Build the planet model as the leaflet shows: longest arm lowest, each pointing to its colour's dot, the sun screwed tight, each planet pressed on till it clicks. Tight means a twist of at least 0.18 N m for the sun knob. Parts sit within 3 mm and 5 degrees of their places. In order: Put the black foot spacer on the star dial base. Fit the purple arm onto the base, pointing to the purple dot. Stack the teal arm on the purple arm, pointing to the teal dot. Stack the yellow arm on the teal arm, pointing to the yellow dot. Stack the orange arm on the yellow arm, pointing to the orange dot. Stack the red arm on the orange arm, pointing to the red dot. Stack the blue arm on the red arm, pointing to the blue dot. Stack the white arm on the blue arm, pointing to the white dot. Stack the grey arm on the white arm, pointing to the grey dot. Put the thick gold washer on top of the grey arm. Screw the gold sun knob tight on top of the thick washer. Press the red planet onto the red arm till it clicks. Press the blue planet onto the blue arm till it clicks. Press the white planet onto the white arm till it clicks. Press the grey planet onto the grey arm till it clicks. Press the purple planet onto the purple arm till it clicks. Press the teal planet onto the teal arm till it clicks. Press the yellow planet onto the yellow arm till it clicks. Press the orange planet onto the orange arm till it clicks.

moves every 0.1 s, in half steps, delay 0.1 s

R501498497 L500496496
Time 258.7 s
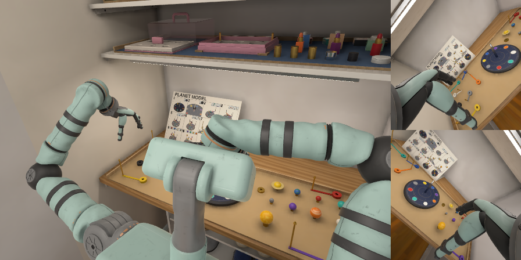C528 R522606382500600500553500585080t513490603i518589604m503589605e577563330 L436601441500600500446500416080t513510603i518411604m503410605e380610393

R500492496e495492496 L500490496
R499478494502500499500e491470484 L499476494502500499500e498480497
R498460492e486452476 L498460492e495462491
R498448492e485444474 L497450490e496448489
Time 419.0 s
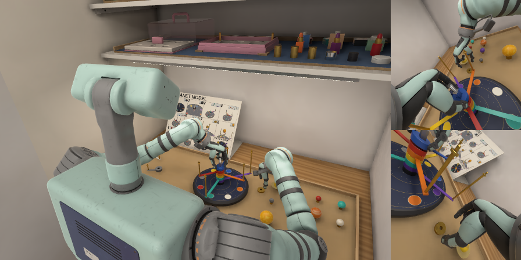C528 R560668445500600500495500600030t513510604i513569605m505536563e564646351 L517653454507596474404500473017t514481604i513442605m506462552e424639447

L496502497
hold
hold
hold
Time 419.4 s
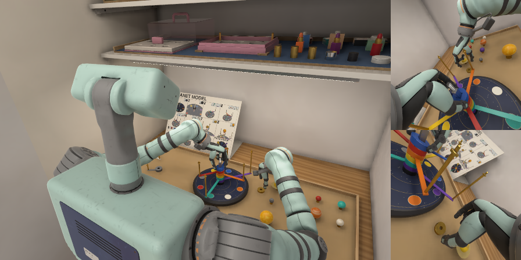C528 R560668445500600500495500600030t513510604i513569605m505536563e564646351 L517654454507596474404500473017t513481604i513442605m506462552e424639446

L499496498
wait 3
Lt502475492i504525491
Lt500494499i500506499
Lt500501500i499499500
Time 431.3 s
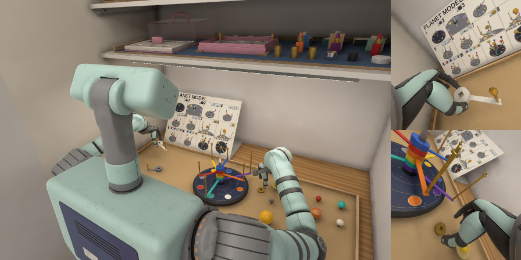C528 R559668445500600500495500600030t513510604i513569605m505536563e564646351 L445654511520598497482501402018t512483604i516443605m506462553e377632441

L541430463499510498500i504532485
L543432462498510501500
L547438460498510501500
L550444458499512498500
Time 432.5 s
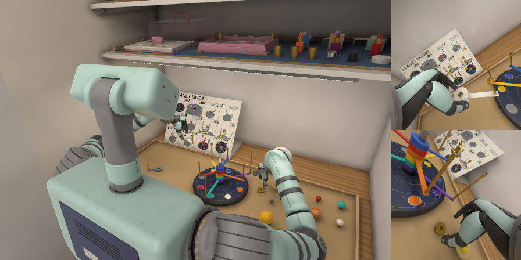C528 R560668445500600500495500600030t513510604i513569605m505536563e564646351 L482631481520598491456500410017t515482604i512443605m506462553e396623453

L566498447499512498500
L566496445499514498500
L566496445500514500500t501468488
L564496446500514500500e564506501
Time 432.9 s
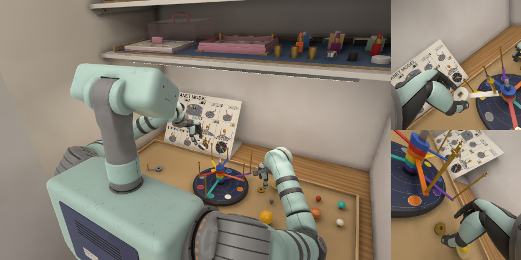C528 R560668445500600500495500600030t513510604i513569605m505536563e564646351 L497631470519598488447500415017t515482604i512443605m506462553e408623455

L564496446499514498500
L563500449499512498500
L552512457499510498500
L539524467499508498500
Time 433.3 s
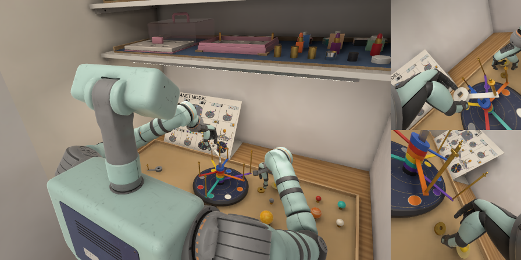C528 R560668445500600500495500600030t513510604i513569605m505536563e564646351 L511632458517597486439500421017t514482604i512443605m506462553e422623455

L524524477499506498500
L513514486
L505504493
hold
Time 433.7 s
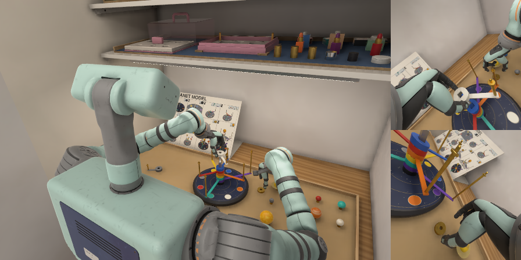C528 R560668445500600500495500600030t513510604i513569605m505536563e564646351 L516637454518597485436500423017t513482604i512443605m506462553e427627453

hold
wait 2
L496498500
hold
L495498498
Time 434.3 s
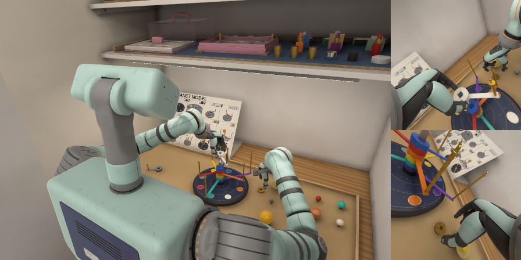C528 R560668445500600500495500600030t513510604i513569605m505536563e564646351 L516637455518597485436500423017t513482604i512443605m506462553e427627453

hold
L499496498
hold
L499498498502502499500
L499500498
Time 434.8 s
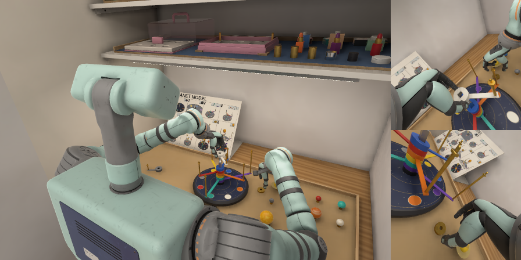C528 R560668445500600500495500600030t513510604i513569605m505536563e564646351 L516637455518597485436500423017t513482604i512443605m506462553e426627453

L499504498
L499506498502502499500
L500508500
L500508500
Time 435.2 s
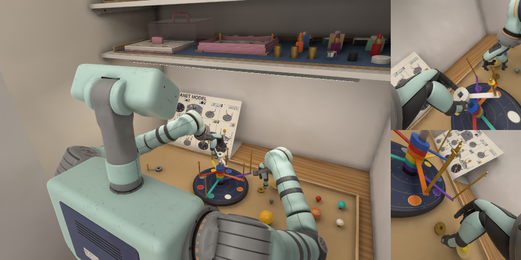C528 R560668445500600500495500600030t513510604i513569605m505536563e564646351 L516639455518597486435501424017t513482604i512443605m506462553e426628452

L499508498
L498508497
L498508497
L499506498
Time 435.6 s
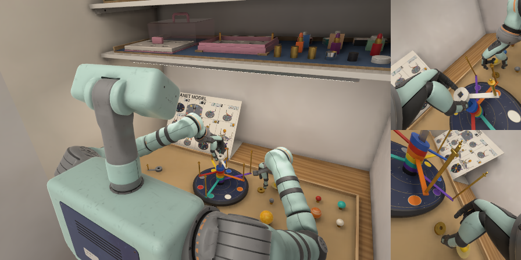C528 R560668445500600500495500600030t513510604i513569605m505536563e564646351 L516641455518597486435501424017t513482604i512443605m506462553e425630452

L497506499
L497508499
L499508498
L499508498
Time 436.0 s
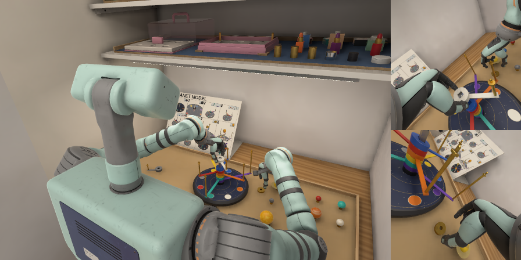C528 R560668445500600500495500600030t513510604i513569605m505536563e564646351 L516644455518597486435501424017t513482604i512443605m506462553e425631451

L499508498
L499508498
L497508499
L497508499
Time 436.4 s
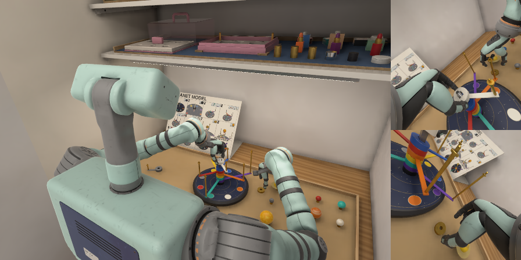C528 R560668445500600500495500600030t513510604i513569605m505536563e564646351 L516646455518597486435501424017t513482604i512443605m506462553e424633450

L499510498
L499510498
L499508498
L499508498
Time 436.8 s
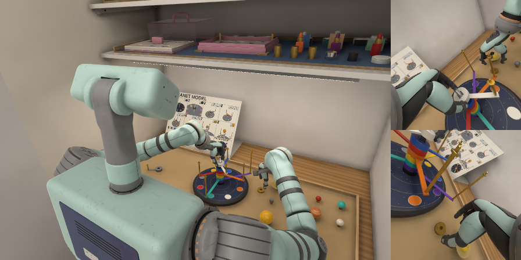C528 R560668445500600500495500600030t513510604i513569605m505536563e564646351 L516649455518597486435501424017t513482604i512443605m506462553e424634450

L497508499
L499508498
L499506498
hold
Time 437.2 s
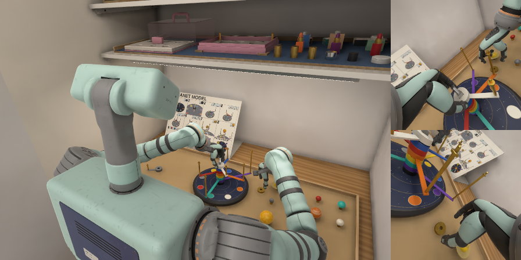C528 R560668445500600500495500600030t513510604i513569605m505536563e564646351 L516651455518597486435501424017t513482604i512443605m506462553e423636449

hold
Lt503469489i506531486
L499500498t501484496i503516495
Lt500501500i500500501
Li500499500
Lt500501500i500499500
L499498498t500501499i500499499
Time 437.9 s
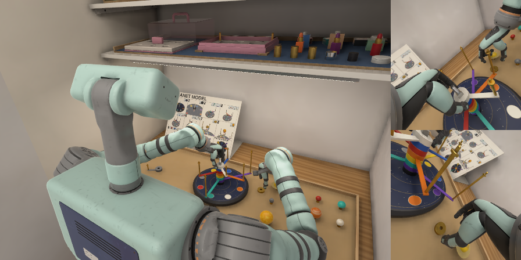C528 R560668445500600500495500600030t513510604i513569605m505536563e564646351 L516651455518597486435501424020t513484604i512441606m506462553e423636449

Lt500503500i500497500
Lt500508500i500490500m500501504
Lt500508500i500490500m500500505
Lt499505500i500493500m500500505
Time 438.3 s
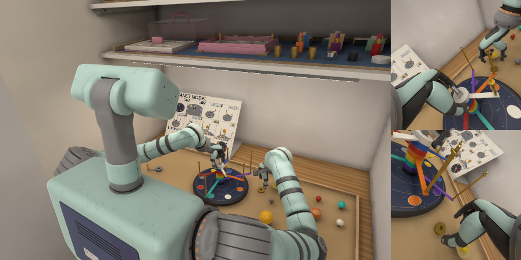C528 R560668445500600500495500600030t513510604i513569605m505536563e564646351 L516652455518597486435501424025t513487604i512437605m506462553e423636449

Lt499501500m500500505
Lt500499500m500500504
Lm500501504
hold
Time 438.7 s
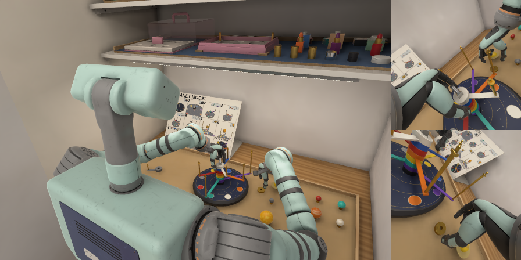C528 R560668445500600500495500600030t513510604i513569605m505536563e564646351 L516652455518597486435501424033t513492604i512430605m506463560e423636449

hold
L497492499
L496484500
L494468501
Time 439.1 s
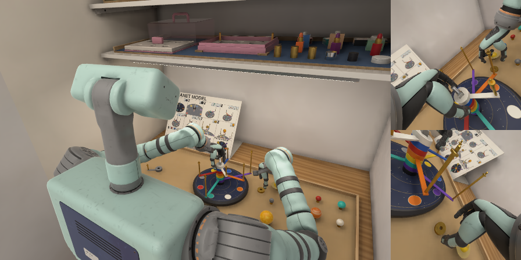C528 R560668445500600500495500600030t513510604i513569605m505536563e564646351 L516651455518597486435501424032t513491604i512430605m506464562e423636449

L493450504
L491444505
L494450501
L496462500
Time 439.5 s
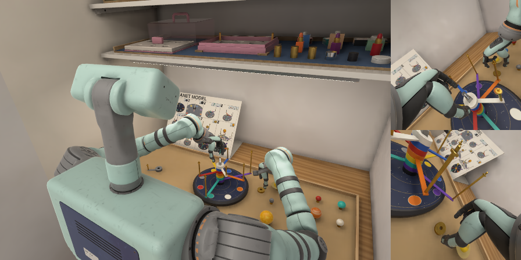C528 R560668445500600500495500600030t513510604i513569605m505536563e564646351 L515641456518597486435501424032t513491604i512430605m506464562e423631452

L497474499
L499486498
L499492498
hold
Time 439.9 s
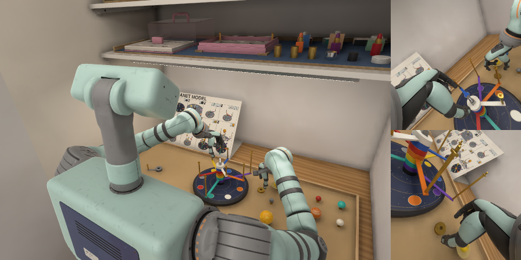C528 R560668445500600500495500600030t513510604i513569605m505536563e564646351 L515637456518597486435501424032t513491604i512430605m506464562e424627453

hold
L497498499
L486498503500498500500
L472496511501494502500
L447498525503486505500
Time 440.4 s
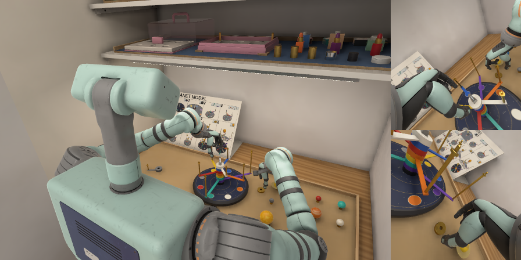C528 R560668445500600500495500600030t513510604i513569605m505536563e564646351 L513637457518597486436501423032t513491604i512430605m506464562e423627453

L425500535504480507500
L416500538505476509500
L415500536503474510500e439490502
L418504537502472508500
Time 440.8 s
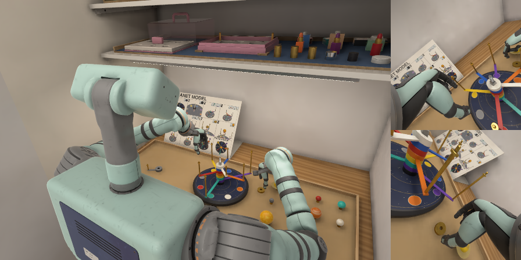C528 R560668445500600500495500600030t513510604i513569605m505536563e564646351 L497637465515599492449501414032t513491604i512430605m506464562e411624455

L422508537501468506500
L425514530500466504500
L432522526500468504500
L439530522500468504500
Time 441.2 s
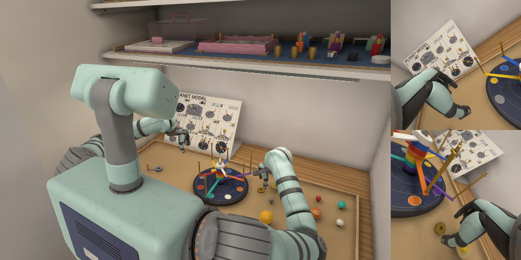C528 R560668445500600500495500600030t513510604i513569605m505536563e564646351 L480640473513599496471500404032t513491604i512430605m506464562e397622454

L444534520501466502500
L446538519501466502500e471514484
L444544520500468504500
L439550522500468504500
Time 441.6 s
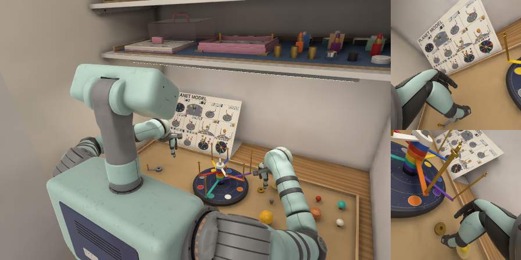C528 R560668445500600500495500600030t513510604i513569605m505536563e564646351 L467649478512599499496499400032t513491604i512430605m506464562e389623451

L436556524501470502500
L437560526500476500500
L440558524500482500500
L449552519501488502500
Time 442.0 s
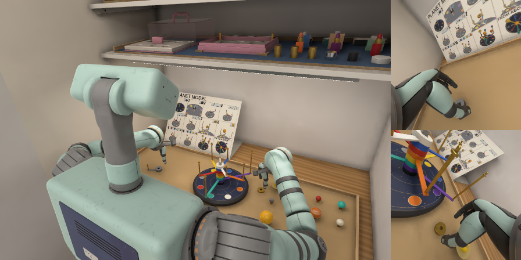C528 R560668445500600500495500600030t513510604i513569605m505536563e564646351 L453662484511599501517499401032t513491604i512430605m506464562e380626445

L459546516501494502500
L474532510
L487518505500498500500
hold
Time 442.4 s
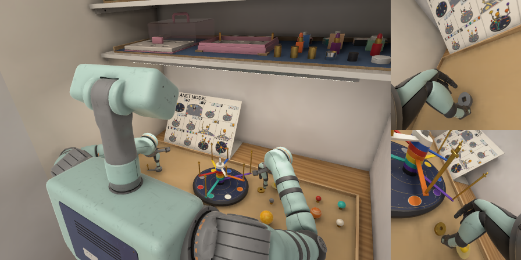C528 R559668445500600500495500600030t513510604i513569605m505536563e564646351 L445672488511599501521499402032t513491604i512430605m506464562e374628441

L499498498
hold
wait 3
L503496496
hold
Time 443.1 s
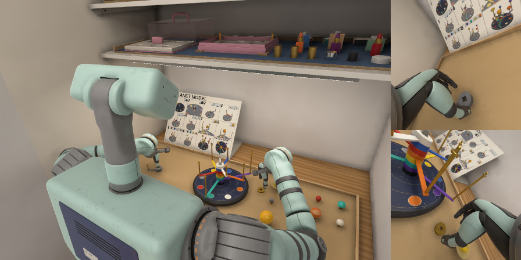C528 R559668445500600500495500600030t513510604i513569605m505536563e564646351 L445672488511599501521499402032t513491604i512430605m506464562e374628440

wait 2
L501498497
L501502497
L501504497
L501506497
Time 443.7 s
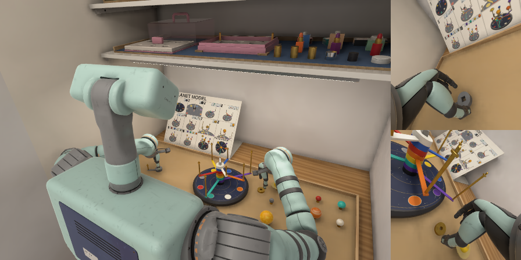C528 R559668445500600500495500600030t513510604i513569605m505536563e564646351 L445673488511599501521499402032t513491604i512430605m506464562e374629440

L500506496
L498508497
L498508497
L501506497
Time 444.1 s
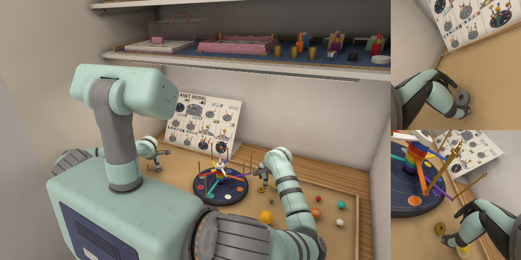C528 R560668445500600500495500600030t513510604i513569605m505536563e564646351 L445675488511599501521499402032t513491604i512430605m506464562e374630440

L501506497
hold
L501500497
hold
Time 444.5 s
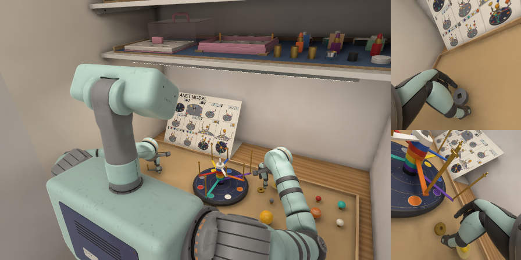C528 R560668445500600500495500600030t513510604i513569605m505536563e564646351 L445677488511599501521499402032t513491604i512430605m506464562e374631439

hold
Lt500499500
Lt500495500i501505500
hold
Lt500495500
Lt500496500i500505500
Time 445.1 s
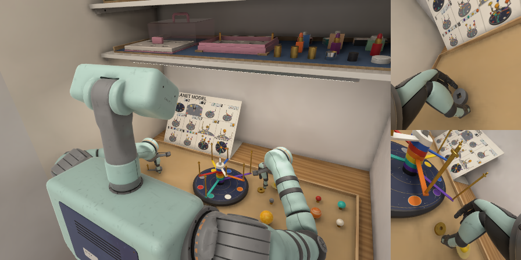C528 R560668445500600500495500600030t513510604i513569605m505536563e564646351 L445677488511599501521499402027t513488604i513434605m506464562e374631439

Lt500496500i500505500
Lt500496500
Li499500500
Lt500497500i500499500
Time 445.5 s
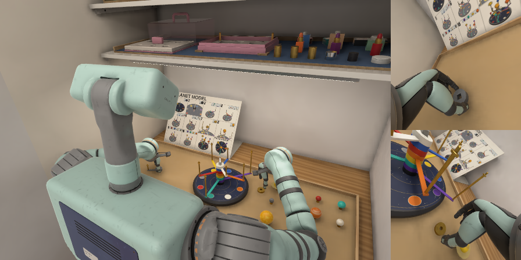C528 R560668445500600500495500600030t513510604i513569605m505536563e564646351 L445677488511599501521499402020t513483604i513438605m506464562e374631439

Lt499500500i500502500
Lt500490499i501512498m500500499
Lt501486497i502517496m500500497
Lt501489498i501512497
Lt501487497i501513497m500500497
Lm500500497
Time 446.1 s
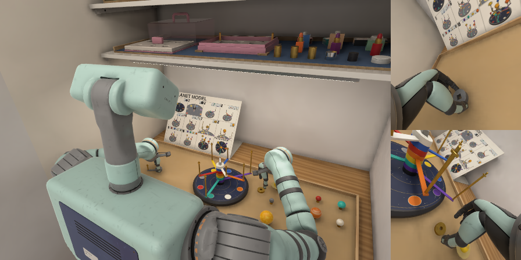C528 R560668445500600500495500600030t513510604i513569605m505536563e564646351 L445677488511599501521499402017t513482604i513441605m506463560e374631439

Lt501486497i502513497
Lt501486497i502514497m500500497
Li502515496
Lt501485496m500500497
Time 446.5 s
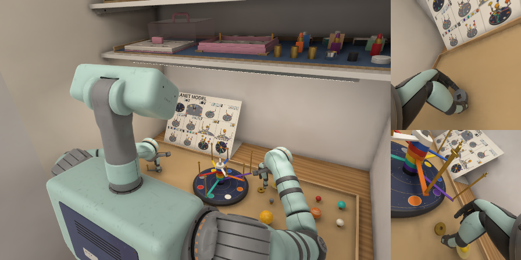C528 R559668445500600500495500600030t513510604i513569605m505536563e564646351 L445677488511599501521499402017t513482604i513441605m506463556e374631439

Lt501484496i502516496
hold
Lt501483496i503517496m500499499
Li503517495
Lt501482496i503518495m500499499
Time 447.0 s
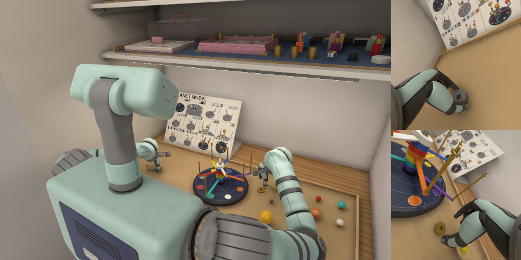C528 R560668445500600500495500600030t513510604i513569605m505536563e564646351 L445677488511599501521499402017t513481604i512441605m506463554e374631439

L499490498t501483496i502517495
L498478497
L514462492
L533448486t501484496i502515496
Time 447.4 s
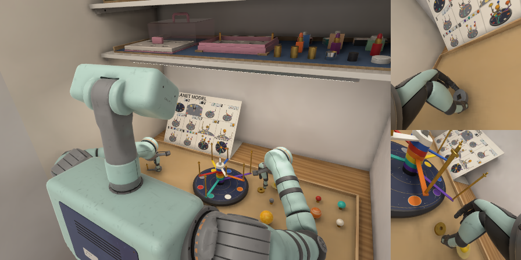C528 R560668445500600500495500600030t513510604i513569605m505536563e564646351 L445676488511599501521499402017t513482604i513441605m506462553e374630440

L547444481503502501500t501483496i502516496
L555444479503504501500t502481495i503518495
L552440478500504500500t502480494i503519494
L543436478498506501500
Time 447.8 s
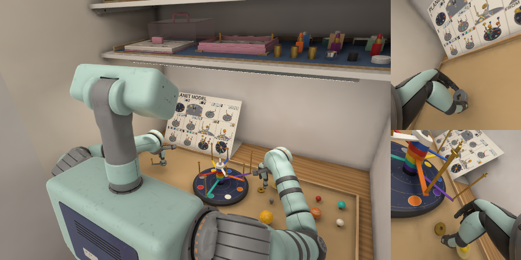C528 R560668445500600500495500600030t513510604i513569605m505536563e564646351 L454664484510599503520501402017t513481604i512441605m506462553e381629444

L538432479500506500500
L535428480500506500500
L533428481500508500500t501482495
L534430479500510500500
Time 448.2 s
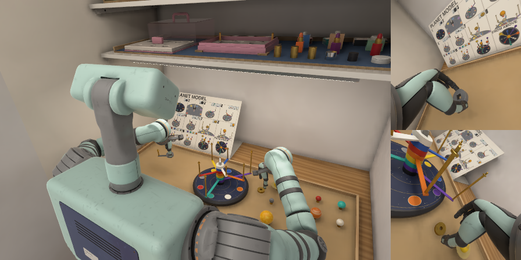C528 R560668445500600500495500600030t513510604i513569605m505536563e564646351 L463650480510599502516500401017t513481604i513441605m506462553e389624451

L537430477500510500500
L542434477498512501500
L552448473498514501500e544450521
L560466469500514500500
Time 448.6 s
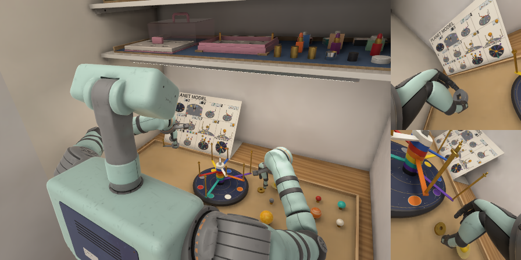C528 R560668445500600500495500600030t513510604i513569605m505536563e564646351 L472636476510599501508500400017t513481604i513441605m506462553e397614456

L565480464500516500500
L565492461499516498500
L566496463499516498500
L567496465500516500500e568516499
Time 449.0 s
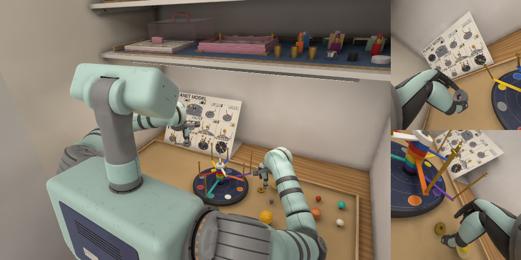C528 R560668445500600500495500600030t513510604i513569605m505536563e564646351 L486631469510600499496500400017t513481604i513441605m506462553e410608459

L569496464500516500500
L571496463501516497500
L568496462501516497500
L566496463500516500500e566518484
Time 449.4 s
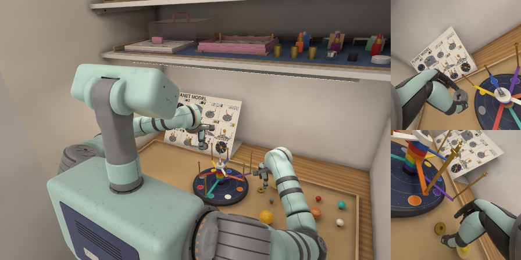C528 R560668445500600500495500600030t513510604i513569605m505536563e564646351 L502631461510600498484500401017t513481604i513441605m506462553e425610458

L558506468500514500500
L544520476501510497500
L528522484501508497500
L513516490
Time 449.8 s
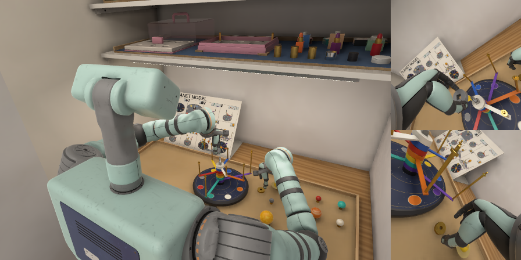C528 R560668445500600500495500600030t513510604i513569605m505536563e564646351 L515634455509600497474500403017t513481604i513441605m506462553e437614455

L504508495
L501502497
hold
hold
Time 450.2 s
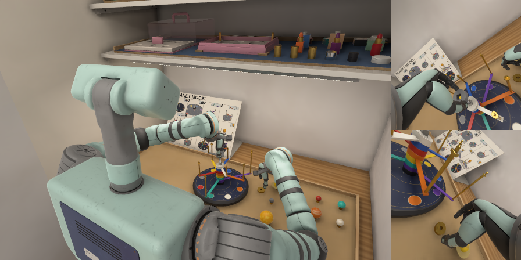C528 R560668445500600500495500600030t513510604i513569605m505536563e564646351 L517637454509600497472500404017t513481604i513441605m506462553e439617453

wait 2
L496496497
L495496498
Lt502481495
hold
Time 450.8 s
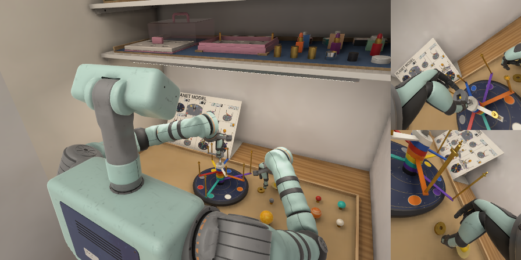C528 R560668445500600500495500600030t513510604i513569605m505536563e564646351 L517637454510600497472500404017t513481604i513441605m506462553e438617453

hold
hold
L499498498501500502500
L499500498502500503500
L499504498502500503500
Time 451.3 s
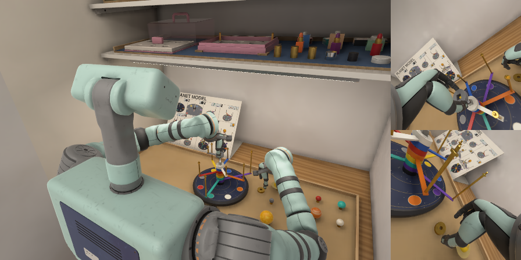C528 R560668445500600500495500600030t513510604i513569605m505536563e564646351 L517637454509600498472500404017t513481604i513441605m506462553e438617453

L499506498
L499508498501500502500
L499508498
L499508498
